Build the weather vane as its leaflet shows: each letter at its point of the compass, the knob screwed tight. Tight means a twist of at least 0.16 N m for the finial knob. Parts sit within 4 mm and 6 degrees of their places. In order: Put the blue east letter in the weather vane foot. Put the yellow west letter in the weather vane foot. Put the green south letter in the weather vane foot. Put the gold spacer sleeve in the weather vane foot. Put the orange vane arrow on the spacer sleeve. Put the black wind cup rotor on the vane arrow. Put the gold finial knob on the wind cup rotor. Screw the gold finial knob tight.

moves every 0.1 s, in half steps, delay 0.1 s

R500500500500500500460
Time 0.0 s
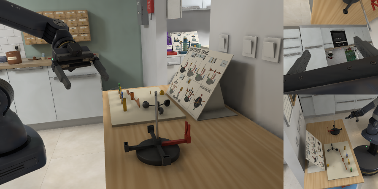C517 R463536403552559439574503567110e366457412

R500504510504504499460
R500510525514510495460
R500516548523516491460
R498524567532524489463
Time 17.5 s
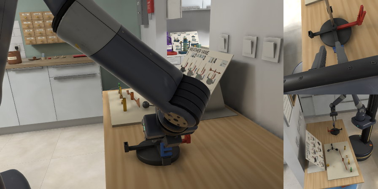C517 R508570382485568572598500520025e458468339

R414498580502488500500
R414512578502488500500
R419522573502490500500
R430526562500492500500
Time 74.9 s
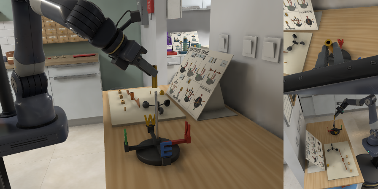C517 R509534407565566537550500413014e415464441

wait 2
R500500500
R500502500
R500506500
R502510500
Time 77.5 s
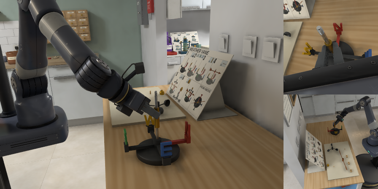C517 R509568407565566538550500413014e425472431

R500542498
R500528498
R500512498
R500502498498500500516
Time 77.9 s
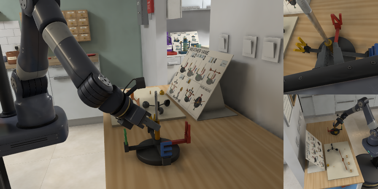C517 R509576407565566538550501414014e429476427

hold
hold
R500498502
hold
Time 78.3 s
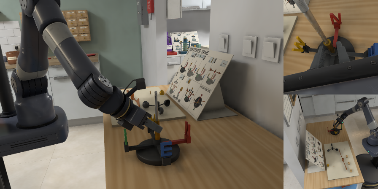C517 R509576407565566538550500414030e429477427

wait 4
R500498502
hold
hold
hold
R484480493
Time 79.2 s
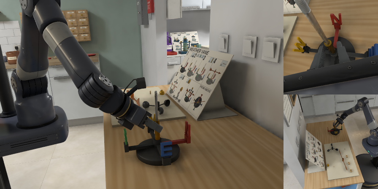C517 R509576407565566538550500414030e429477427

R467460488500500500506
R454450510500494500500
R450450542500488500500
R462466584500482500500
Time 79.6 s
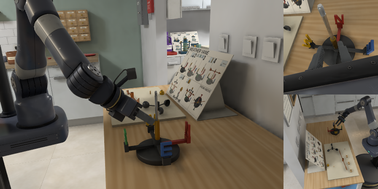C517 R502568408564566540553500415036e423472430

R477488613500478500500
R484500627500476500500
R482502629502474500500
R482502627502476500500
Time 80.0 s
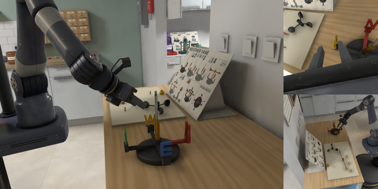C517 R497565432557566549566500424036e419465441

R482504631500476500500
R484506627500476500500
R484510625502476500500
R482514627502476500500
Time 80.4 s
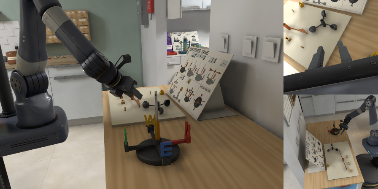C517 R493566460547566559578500438036e417462451

R482516625502476500500
R482520623502476500500
R482524623502476500500
R484526621502476500500
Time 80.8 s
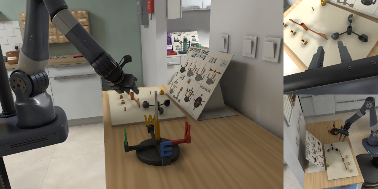C517 R489570488536565567588500453036e420462459

R484526623502476500500
R484526619502478500500
R485524609502480498500
R486522593502482498500
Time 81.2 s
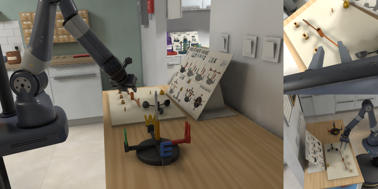C517 R485576514523565572595500469036e427464468

R491516568500486500500
R494510544500492500500
R495506524500496500500
R498500508
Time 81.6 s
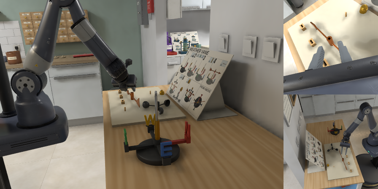C517 R483580527517565574597500477036e432467476

R500498502
hold
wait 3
R500500496
hold
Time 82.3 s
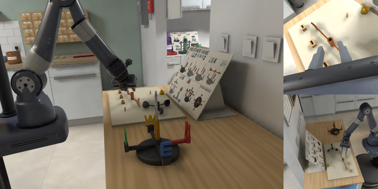C517 R483580528517565574597500478036e432467477

hold
hold
R501514516
R503528532502500500500
R506534542
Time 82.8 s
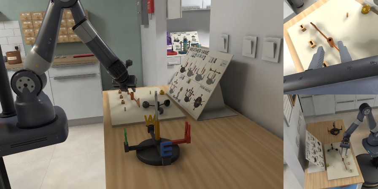C517 R483582530517565574597500478036e433468477

R508532540
R507526530
R503516518
R500506508
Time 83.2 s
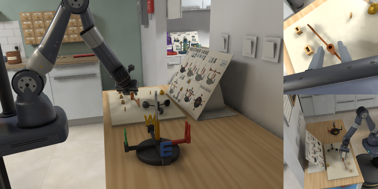C517 R485588538517564575597500478036e440473483

hold
hold
R500500498500500500464
hold
hold
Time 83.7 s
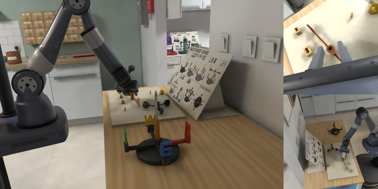C517 R485589538517564575597500478032e440474484

R498498498
hold
hold
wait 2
R500474500
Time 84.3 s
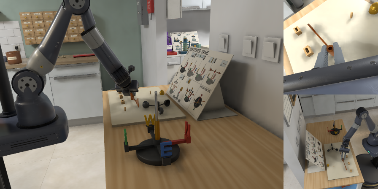C517 R485589538517564575597500478016e440474484

R500448496500502500500
R503426478496512502500
R510414457494526504500
R515426439492538506500
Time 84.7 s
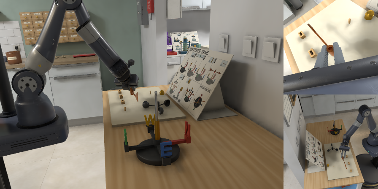C517 R486579536520566573596501474016e432468481

R518444423488546509500
R522456417488550509500
R522458415488552507500
R520462417490550506500
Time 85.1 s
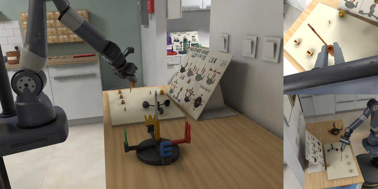C517 R490566521538572558583502444016e413459474

R518464421492548506500
R519470425494544506500
R519472427494544504500
R517472427496544504500
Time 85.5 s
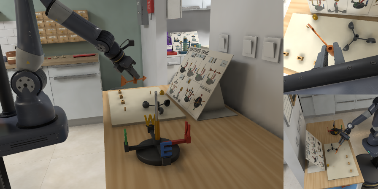C517 R494558504552577537557501418016e401457471

R517472425498544502500
R516476423498546502500
R516476421498548502500
R516476419500548500500
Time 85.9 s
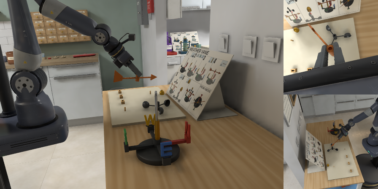C517 R498552487560579517527500404016e395456469

R516474415500550500500
R516474411500552502500
R516474411498554500500
R516474409498556500500
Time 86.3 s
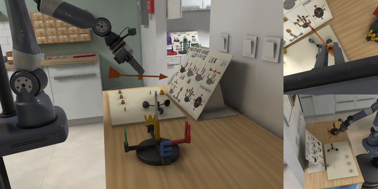C517 R501546470561579494490501401016e393456468

R514474411500554502500
R514472407498556500500
R514474407496556500500
R512478409496554498500
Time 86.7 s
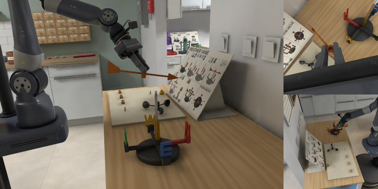C517 R505540450554578470451500413016e397456468

R510482411494554496500
R510484413492554496500
R510486415490552496500
R510488415488552495500
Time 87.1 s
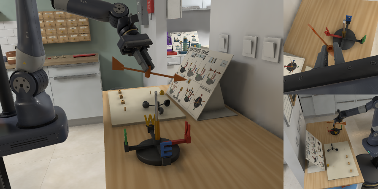C517 R507535431539575447420499440016e407458467

R508490418486552495500
R508492422486550495500
R507496432488542495500
R504510450490532496500
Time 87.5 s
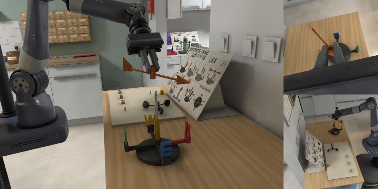C517 R510532413518568429403499474016e420462464

R501526470494520498500
R499524486496510500500
R498514496
R498506500
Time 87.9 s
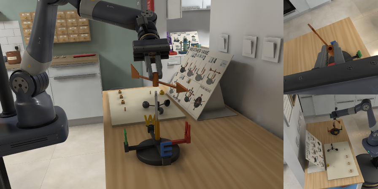C517 R510536405506564423400500492016e429466462

hold
hold
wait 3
R498498502
hold
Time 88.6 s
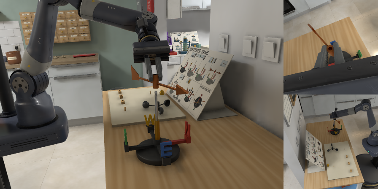C517 R510537405506564423400500491016e429466462

hold
hold
R498500500500498498500
R498506498500496498500
R498510498498494498500
